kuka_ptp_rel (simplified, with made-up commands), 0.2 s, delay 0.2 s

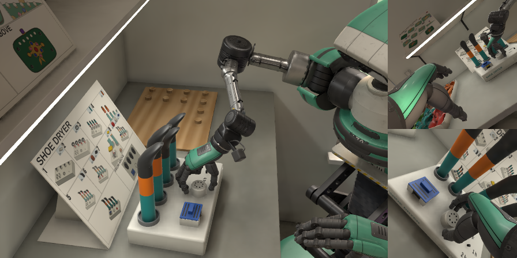R joints 123 41 -108 107 63 -81 95, 592 -148 76, 0 0 -100, 90 -44 0, 54, tips 15 12 124, 24 81 125, 6 81 125, -10 40 66, -21 39 59. L joints 34 45 12 114 93 -67 -28, 553 246 201, 41 -46 -79, -52 59 -62, 96, tips 15 12 123, 21 -106 124, 4 -106 125, -13 -107 122, -28 -104 102. Torso joints 138. Base. Camera 1035 565 806, -43 -72 -54, -86 51 1

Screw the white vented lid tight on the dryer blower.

R: PTP_REL {A1 0.36, A2 2.64, A3 -0.31, A4 0.98, A5 0.41, A6 5.56, A7 -8.10}
R: GRIP(54.1)
L: PTP_REL {A1 0.31, A2 0.05, A3 -0.19, A4 -0.13, A5 -0.03, A6 -0.02, A7 0.09}
